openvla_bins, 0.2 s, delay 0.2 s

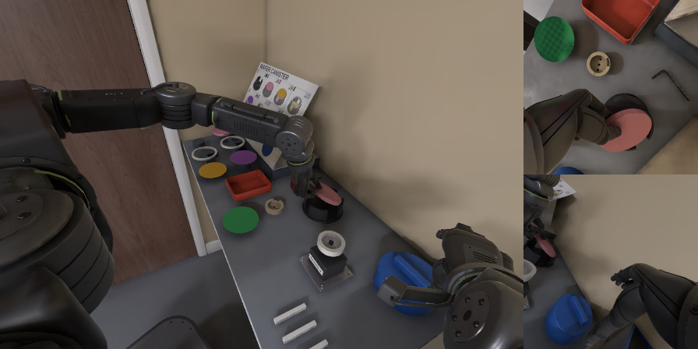R 258 133 343, 24 53 81, 50 -79 36, 81, tips 13 -10 103, 18 89 104, 3 90 105, -11 90 102, -24 88 86. L 152 42 654, 78 35 51, 56 -75 -34, 1, tips 13 -30 104, 13 -50 105, 5 -38 53, -9 -36 47, -18 -35 42. Base. Camera 1352, -1 -81 -58

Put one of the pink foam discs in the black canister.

128 128 128 128 128 128 255 128 128 128 128 128 128 128 128 128 128 128 128 128 128 128 127 137 134 128 128 128 0 128 128 128 128 128 128 128 128 128 128 128 128 128 128 128 128 128 128
